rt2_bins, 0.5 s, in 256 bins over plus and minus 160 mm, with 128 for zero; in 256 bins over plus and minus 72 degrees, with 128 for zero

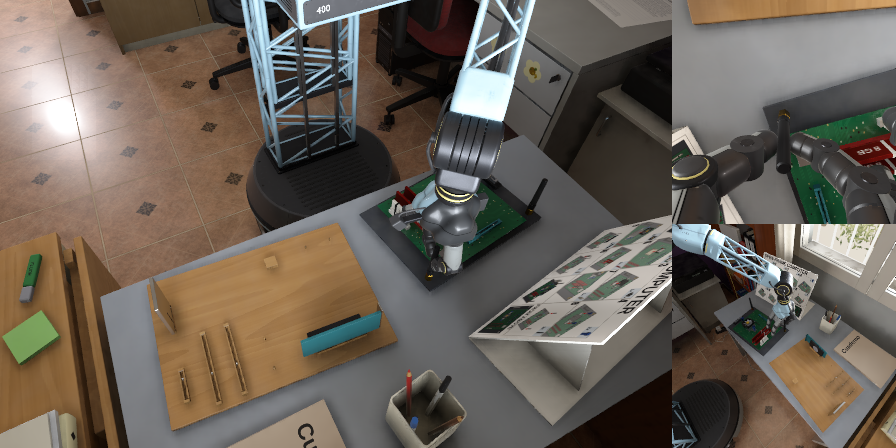R 804 -134 835, 0 0 -100, -98 21 0, 7, tips 0 -17 175, 30 95 176, 0 14 178, -30 95 176. Camera 1146 -508 1552, -55 27 -79, 45 89 -1

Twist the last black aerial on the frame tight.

0 128 128 127 128 128 128 223 128 118 130 128 133 126 128 142 132 128 132 126
